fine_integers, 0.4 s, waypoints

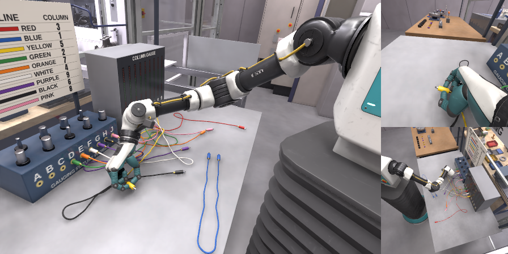R 402 -407 24, -13 48 -87, 97 26 0, 1, tips 18 34 106, 19 57 108, 7 44 70, -10 40 62, -21 39 56. Base. Camera 548 72 515, -52 -71 -48, -83 56 8
40186,-40717,2414,-16366,-21373,-4355,103,1759,3429,10565,1891,5684,10757,659,4379,7022,-965,4041,6210,-2076,3932,5614,0,0,0

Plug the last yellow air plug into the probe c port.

40212,-40731,4465,-16353,-21357,-4378,41,1799,3986,10293,1964,5123,10450,661,4384,6435,-955,4133,5657,-2099,4064,5205,-3,0,0
